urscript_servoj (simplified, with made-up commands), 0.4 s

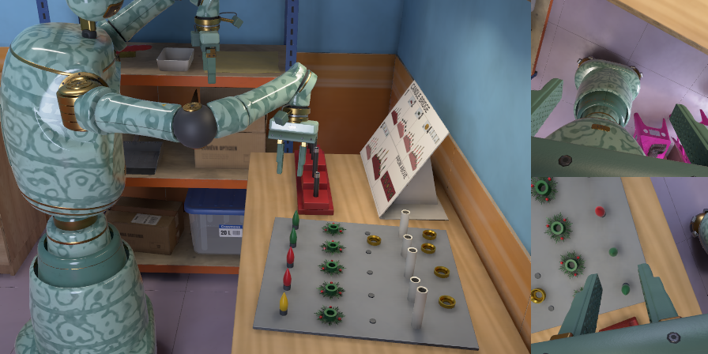R joints 105 45 -86 80 139 -142 22, 563 -354 214, -11 -23 -97, -92 40 1, 38. L joints 137 12 -94 96 160 -110 118, 413 -3 353, 0 0 -100, 0 -100 0, 110. Torso joints 247. Base. Camera 248 -1561 849, 18 87 -47, 98 -20 1
right: servoj([1.8351, 0.7909, -1.4985, 1.3898, 2.4193, -2.4765, 0.3774])
right: rq_move(167)
left: servoj([2.3911, 0.2133, -1.6414, 1.6670, 2.7954, -1.9252, 2.0579])
left: rq_move(0)
set_torso([0.247])
set_base([0.000, 0.000, 0.0000])

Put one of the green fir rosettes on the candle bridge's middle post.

right: servoj([1.5300, 0.5979, -1.2066, 1.2404, 1.7696, -2.3293, -0.4287])
left: servoj([2.3896, 0.2111, -1.6415, 1.6675, 2.7945, -1.9228, 2.0589])
